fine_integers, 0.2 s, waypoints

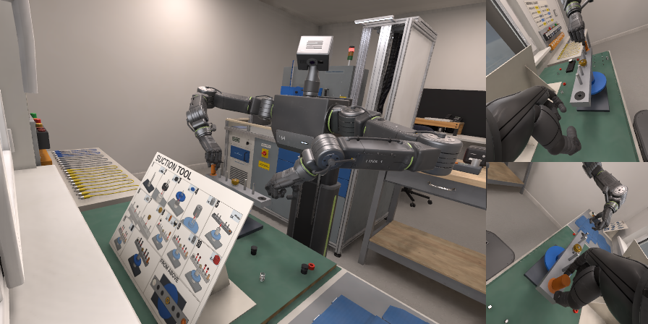R 443 -128 989, 1 -2 -100, -6 100 -2, 16, tips 13 19 104, 13 59 105, 5 36 62, -8 34 55, -18 33 50. L 440 210 982, -21 -15 -97, -57 82 0, 17, tips 14 -19 90, 14 -60 92, 5 -37 62, -8 -34 55, -18 -33 50. Base. Camera 992 625 1273, -66 -70 -27, -74 66 8
44330,-12803,98918,-973,31354,-349,1618,1268,1917,10419,1264,5948,10523,549,3641,6245,-805,3376,5497,-1785,3281,4980,44043,21005,98231,8688,-27539,1210,1677,1412,-1900,9048,1389,-6010,9162,539,-3664,6189,-835,-3387,5507,-1762,-3297,4996,0,0,0

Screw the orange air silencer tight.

44318,-12585,98953,-10763,29525,-59,1609,1277,1897,10421,1254,5930,10521,570,3697,6234,-805,3376,5508,-1769,3283,4986,44047,21047,98208,8682,-27526,1229,1726,1334,-1853,9052,1388,-6012,9158,541,-3674,6154,-840,-3377,5502,-1778,-3301,4972,-2,-2,1
